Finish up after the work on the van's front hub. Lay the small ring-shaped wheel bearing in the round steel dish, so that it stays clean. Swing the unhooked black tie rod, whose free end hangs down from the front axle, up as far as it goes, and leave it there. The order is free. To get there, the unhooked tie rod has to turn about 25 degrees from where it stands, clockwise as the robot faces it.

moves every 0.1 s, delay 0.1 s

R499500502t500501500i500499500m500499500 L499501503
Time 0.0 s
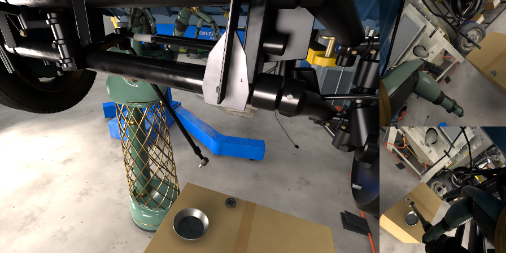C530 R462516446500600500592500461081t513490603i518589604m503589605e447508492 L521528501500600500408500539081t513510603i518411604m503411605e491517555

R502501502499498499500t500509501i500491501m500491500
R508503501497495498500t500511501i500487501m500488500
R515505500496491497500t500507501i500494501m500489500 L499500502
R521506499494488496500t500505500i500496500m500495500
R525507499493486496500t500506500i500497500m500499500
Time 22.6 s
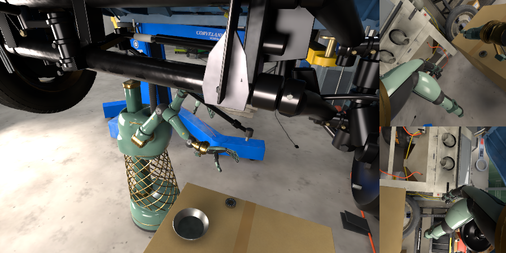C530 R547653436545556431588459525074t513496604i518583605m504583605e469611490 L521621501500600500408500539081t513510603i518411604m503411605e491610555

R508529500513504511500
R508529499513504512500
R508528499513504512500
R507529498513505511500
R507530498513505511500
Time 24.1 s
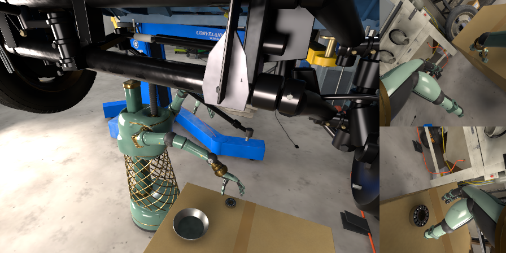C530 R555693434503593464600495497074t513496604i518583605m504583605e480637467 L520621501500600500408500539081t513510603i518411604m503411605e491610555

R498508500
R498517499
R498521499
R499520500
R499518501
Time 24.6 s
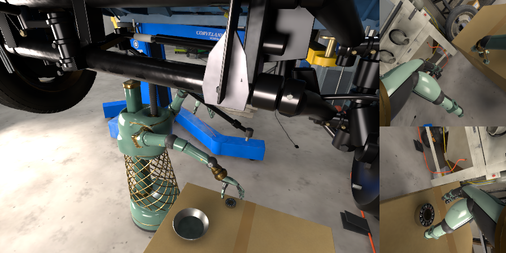C530 R555699433503593464600496497074t513496604i518583605m504583605e481641466 L521621501500600500408500539081t513510603i518411604m503411605e491610555

R498515502
R498511502
R498508502
R498504501
hold
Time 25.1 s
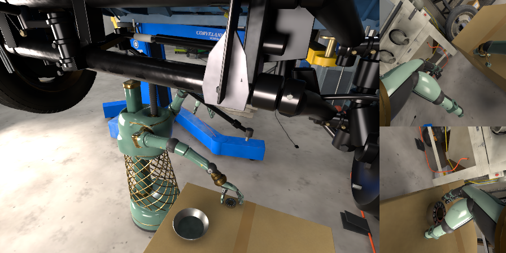C530 R555707433503593464600495497074t513496604i518583605m504583605e483646466 L520621501500600500408500539081t513510603i518411604m503411605e491610555

hold
hold
Rt500506500i500496500m500495500
hold
Ri500496500m500495500
R499500502t501507500i500496500m500495500
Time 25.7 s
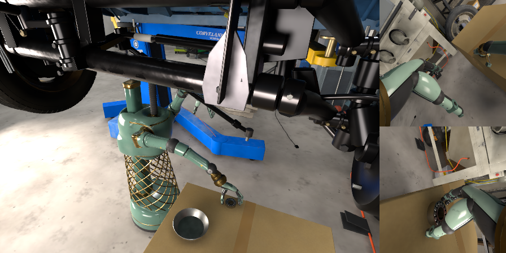C530 R555707433503593464600496497068t512499604i518579606m504579605e483646466 L520621501500600500408500539081t513510603i518411604m503411605e491610555

Rt501507501i500496500m500495500
Rt501507501i500496500m500495500
Rt501506500i500496500m500495500
Ri500496500m500495500
Rt501504500i500496500m500495500
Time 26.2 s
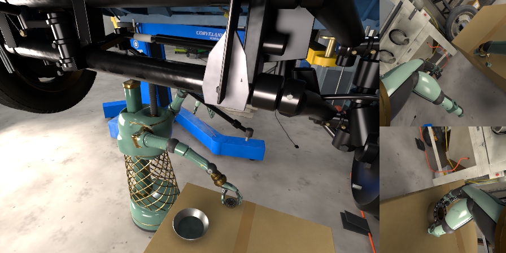C530 R555707433503593464600496497055t511505604i517573606m504572605e483646466 L520621501500600500408500539081t513510603i518411604m503411605e491610555

Rt501505500i500496500m500495500
Rt501506500i500496500m500495500
Ri500495500m500495500
Rt502501500i500495500m500501500
Ri500495500
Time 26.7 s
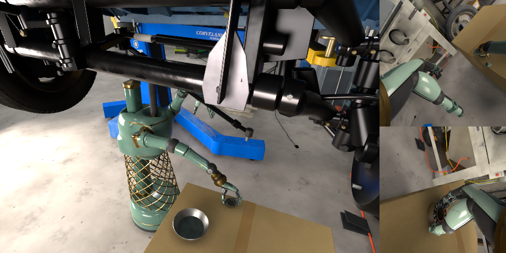C530 R555707433503593464600496497047t511507604i517567606m504566606e483646466 L520621501500600500408500539081t513510603i518411604m503411605e491610555

Ri500499500m500499500
Rt501509500i500496499m500496499
Rt502516499i500492499m500494499
R498498502t502521498i500488498m500493499
R498492502m500494499
R498485501i500488498m500493498
R497477501
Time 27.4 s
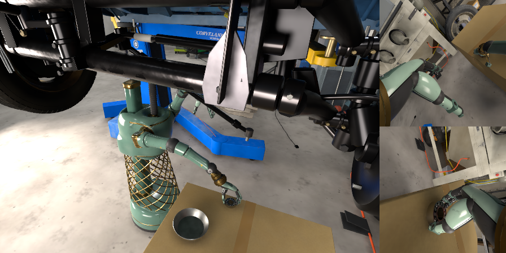C530 R555706433503593465600496498044t512509604i518566605m504566605e482645466 L521621501500600500408500539081t513510603i518411604m503411605e491610555

R492474499500502500500
R483472493500505500500
R473478486500508500500
R464487479500511500500
R459494475499512500500
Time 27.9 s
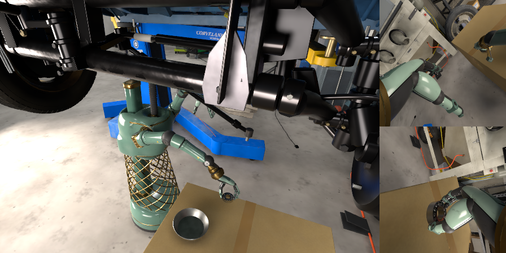C530 R548694429501593464599495491044t512509604i518565605m504566605e477633466 L520621501500600500408500539081t513510603i518411604m503411605e491610555

R457497474499513500500
R457497474500514500500
R456497475500514501500
R458498476500512501500
R462500476500511501500
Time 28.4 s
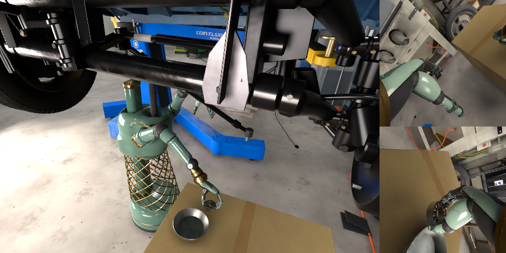C530 R525692415493593465594495467044t512509605i518565605m504566605e468623464 L520621501500600500408500539081t513510603i518411604m503411605e491610555

R466502479499509501500
R471503483499506500500t500520497m500493499
R477504487500503500500
R483504490
R489502494499501501500
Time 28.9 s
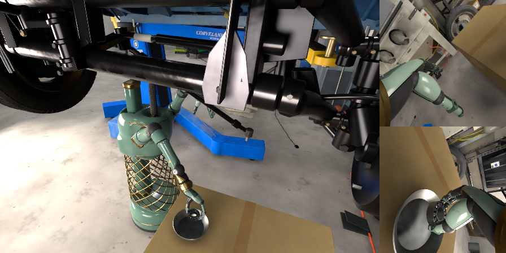C530 R507694403488594467589495455044t511509604i518565605m504566605e460621459 L520621501500600500408500539081t513510603i518411604m503411605e491610555

R495500499
hold
hold
hold
hold
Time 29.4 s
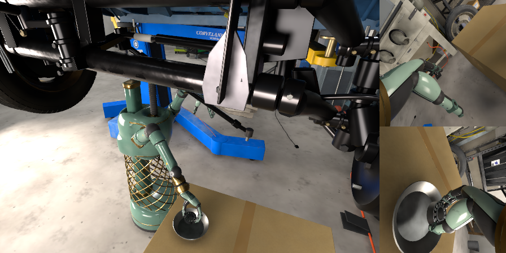C530 R505694402487593466589495454044t511509604i518565605m504566605e460621459 L521621501500600500408500539081t513510603i518411604m503411605e491610555

hold
R500499501
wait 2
R499508500
R499516499
R500518499501501499500
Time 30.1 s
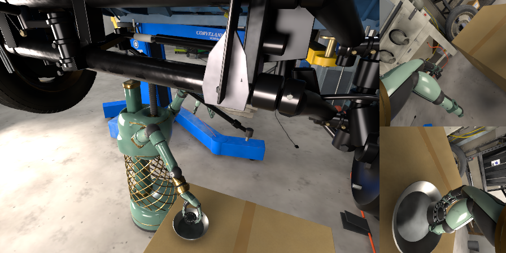C530 R505696401487593466589495454044t511509604i518565605m504566605e461622459 L520621501500600500408500539081t513510603i518411604m503411605e491610555

R500517500
R499515501
R499511502
R499508502
R500505502
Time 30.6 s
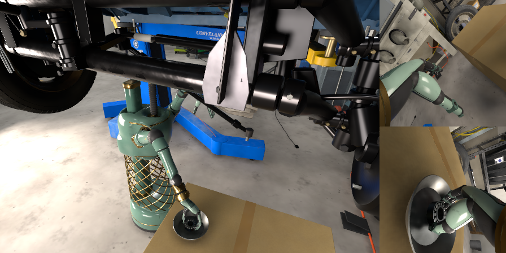C530 R505705401488594467588495453044t511509604i518565605m504566605e464628457 L521621501500600500408500539081t513510603i518411604m503411605e491610555

hold
hold
R499500501t503519497
hold
R499501501t502515499i499491499m500494499
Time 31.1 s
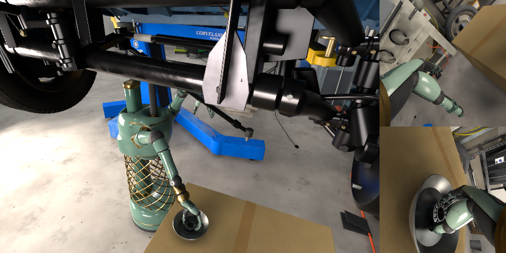C530 R506706401488594467588495453044t511509604i518565605m504566605e465628456 L520621501500600500408500539081t513510603i518411604m503411605e491610555

R499500501t500505500i500497500m500498500
Rt499499500i500501500m500501500
R499499501t500498500i500502500m500502500
Rt500497500i500503500m500504500
R500498501t500496500i500504500m500504500
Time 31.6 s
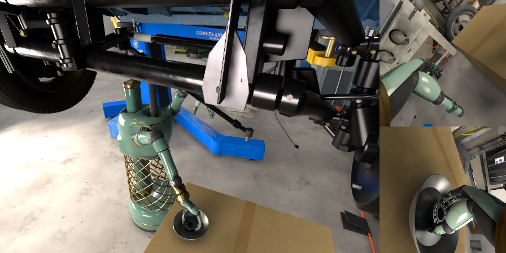C530 R505706401488594467588495453049t511506604i518568605m504568606e465628456 L521621501500600500408500539081t513510603i518411604m503411605e491610555

R500497501t501490500i500511500m500511500
R499492502t501494500
R499487502t502497500
R498480503
R497475505
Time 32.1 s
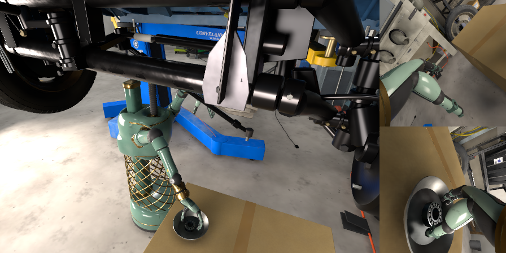C530 R505702401488594467588495453067t512499604i518578605m504579606e463626457 L521621501500600500408500539081t513510603i518411604m503411605e491610555

R493470510
R489468515
R485470519
R484475520
R488481518
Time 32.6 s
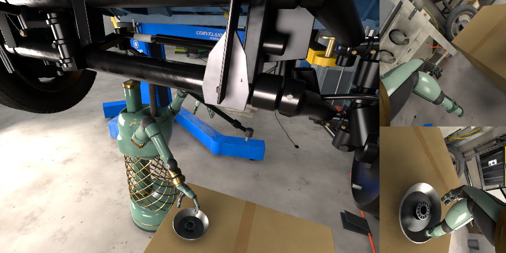C530 R500686407488594467588495453067t513499605i518579605m504579606e456614464 L520621501500600500408500539081t513510603i518411604m503411605e491610555

R492487514
R496493508
hold
hold
R499500501
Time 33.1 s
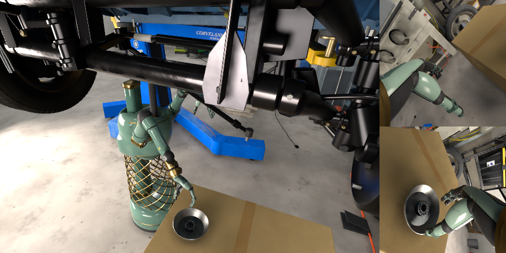C530 R497682412488594467588495453067t513499605i518579605m504579606e452609469 L521621501500600500408500539081t513510603i518411604m503411605e491610555

hold
hold
hold
hold
hold
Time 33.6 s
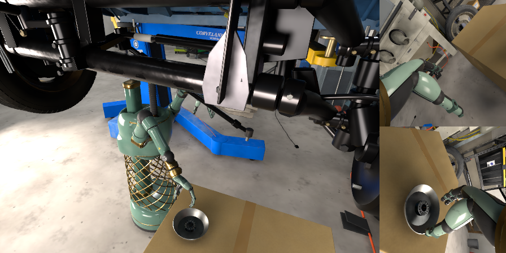C530 R497682412488594467588495453067t513499605i518579605m504579606e451609469 L520621501500600500408500539081t513510603i518411604m503411605e491610555

hold
hold
hold
hold
hold
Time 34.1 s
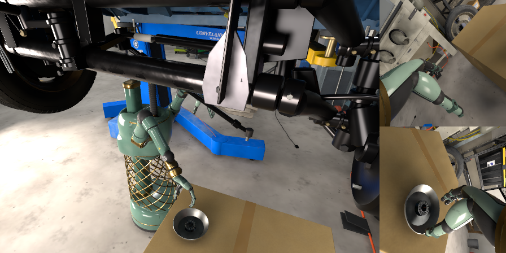C530 R497682412488594467588495453067t513499604i518579605m504579606e452609469 L520621501500600500408500539081t513510603i518411604m503411605e491610555

done
